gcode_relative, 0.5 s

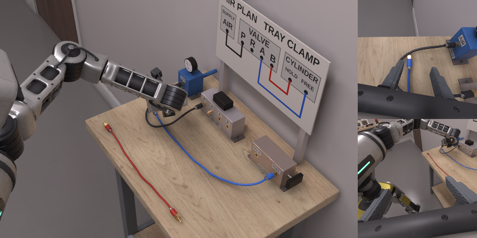R 312 -50 333, -31 84 -44, 93 37 5, 110. L 361 630 64, -22 67 -71, 95 32 1, 53. Base. Camera 472 -478 1079, -4 72 -70, 100 5 0

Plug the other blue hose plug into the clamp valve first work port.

T2 G91 G1 X-24.7 Y23.1 Z-6.7 A-0.5 B0.0 C5.8 S53.4
